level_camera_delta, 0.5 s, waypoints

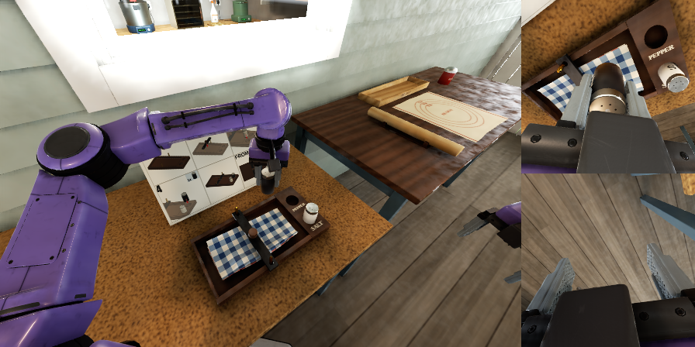R 502 433 189, 0 100 0, -26 -1 97, 94. L 20 406 385, -1 100 -1, 99 1 -12, 40. Base. Camera 573, 0 70 71, 100 0 0

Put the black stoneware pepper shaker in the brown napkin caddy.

R500500500500500500500 L590557537502500499460 B500500500
